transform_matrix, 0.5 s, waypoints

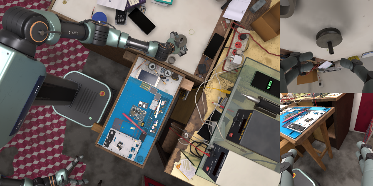R 346 -307 789, 68 54 -50, 56 -82 -14, 126, tips 0 -75 146, 12 74 147, -12 74 147. L 544 597 834, 30 64 -71, -80 57 17, 53, tips 0 36 133, 12 -34 133, -12 -34 134. Camera 484 167 1912, -3 6 -100, 91 42 0
right matrix: 0.484 0.555 0.676 0.346 0.184 -0.820 0.541 -0.307 0.855 -0.137 -0.499 0.789; gripper: 0.126; thumb: 0.000 -0.075 0.146; index: 0.012 0.074 0.147; middle: -0.012 0.074 0.147
left matrix: -0.513 -0.804 0.300 0.544 -0.516 0.568 0.641 0.597 -0.686 0.174 -0.706 0.834; gripper: 0.053; thumb: 0.000 0.036 0.133; index: 0.012 -0.034 0.133; middle: -0.012 -0.034 0.134

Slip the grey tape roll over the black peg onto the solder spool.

right matrix: 0.483 0.555 0.677 0.346 0.184 -0.820 0.541 -0.307 0.856 -0.136 -0.498 0.789
left matrix: -0.112 -0.993 0.043 0.545 -0.868 0.119 0.482 0.511 -0.483 0.017 -0.875 0.808; index: 0.012 -0.035 0.134; middle: -0.012 -0.035 0.134
